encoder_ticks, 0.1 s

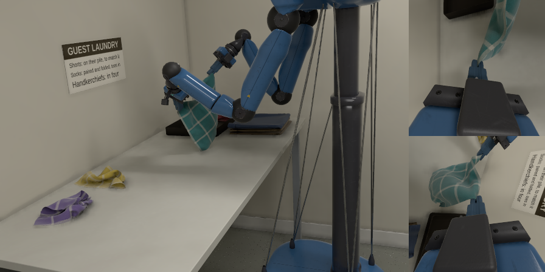R joints -8 12 143 27 -109 -106, 484 -66 353, 57 51 -65, 47 45 76, 2. L joints 5 21 106 41 -109 -92, 567 120 234, 22 -60 -77, -91 16 -39, 2. Torso joints 728. Base. Camera -262 1768 601, 39 -88 -27, -92 -38 -8
1961,2186,3675,2352,811,843,2,2105,2284,3254,2513,806,999,2,728,0,0,2048

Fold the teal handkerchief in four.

1992,2178,3646,2427,814,784,0,2102,2279,3315,2446,787,983,0,728,0,0,2048
